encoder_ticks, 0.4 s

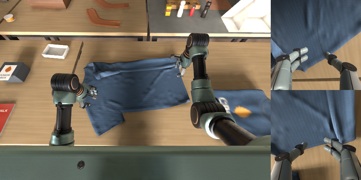R joints 32 4 77 6 -103 4, 602 -261 863, 11 4 -99, 99 -9 11, 43, tips 0 -31 146, 12 30 147, -12 30 146. L joints -4 5 123 9 -108 -18, 418 240 854, 20 -6 -98, -91 37 -21, 43, tips 0 31 146, 12 -30 147, -12 -30 147. Torso joints 726. Base. Head 0 60. Camera 120 0 1471, 50 0 -87, 0 -100 0
2417,2098,2920,2121,879,2099,43,0,-31,146,12,30,147,-12,30,146,2006,2107,3451,2148,824,1848,43,0,31,146,12,-30,147,-12,-30,147,726,0,0,2048,2048,2733

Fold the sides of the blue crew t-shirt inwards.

2428,2075,2887,2077,868,1906,45,0,-31,146,12,30,147,-12,31,146,1982,2062,3473,2066,821,1879,45,0,31,146,12,-30,147,-12,-29,147,726,0,0,2048,2048,2732
